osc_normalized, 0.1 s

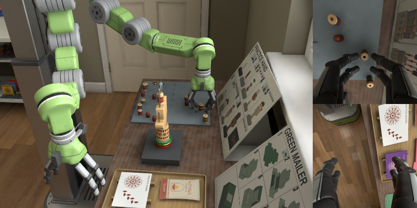R 201 -564 134, 0 1 -100, 98 -20 -1, 126, tips 18 -74 147, 18 74 147, -18 74 147, -18 -74 147. L 533 -22 38, 0 0 -100, 100 0 0, 27, tips 19 22 146, 18 -21 146, -18 -21 146, -18 21 146. Base. Camera 533 -1164 771, -14 84 -53, 99 13 -5

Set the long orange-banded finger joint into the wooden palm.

[0.000, 0.000, 0.000, 0.000, 0.000, 0.000, -1.00, 0.000, 0.000, 0.000, 0.000, 0.000, 0.000, 0.000, 0.000, 0.000, 0.000, 0.000, 0.000, 0.000, 0.000, 0.000, 0.000, 0.000, 0.000, 0.54, 0.000, 0.000, 0.000, 0.000, 0.000, 0.000, 0.000, 0.000, 0.000, 0.000, 0.000, 0.000, 0.000, 0.000, 0.000]
